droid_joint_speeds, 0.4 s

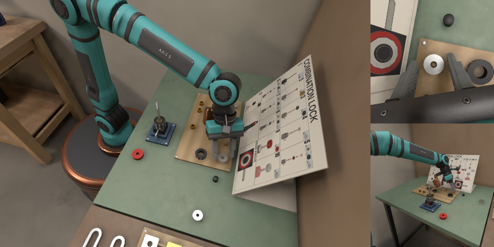R joints 33 0 109 -24 57 -116, 557 -410 42, 3 -42 -91, -100 -7 0, 44. Camera 406 -769 655, 4 63 -78, 100 -6 0

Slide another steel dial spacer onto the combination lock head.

[0.00, 0.01, 0.04, -0.01, -0.05, 0.03, 0.60]
